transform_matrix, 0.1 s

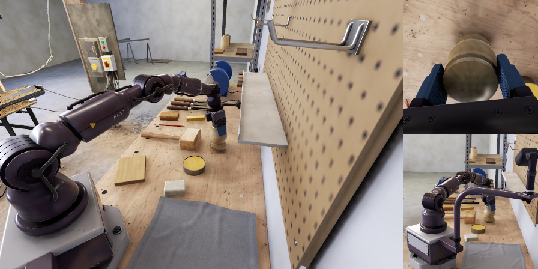R 592 169 990, 20 -7 -98, -34 -94 0, 69. Camera 119 -405 1428, 46 70 -54, 83 -55 0
matrix: 0.918 -0.343 0.198 0.592 -0.335 -0.939 -0.073 0.169 0.210 0.000 -0.978 0.990; gripper: 0.069

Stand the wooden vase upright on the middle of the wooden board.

matrix: 0.919 -0.343 0.197 0.590 -0.335 -0.939 -0.073 0.169 0.210 0.001 -0.978 1.004; gripper: 0.059
